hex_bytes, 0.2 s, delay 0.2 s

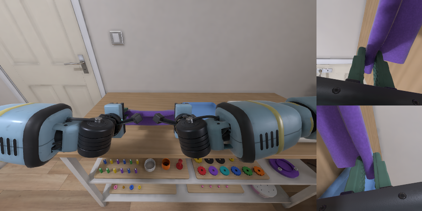R 80 265 367, -1 34 94, 0 -94 34, 14. L -142 265 369, 2 34 94, 0 94 -34, 14. Base. Head 0 32. Camera 1184, 0 53 85, 100 0 0

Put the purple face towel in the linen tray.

800800800800800800E91800800800800800800E958576E9800800800
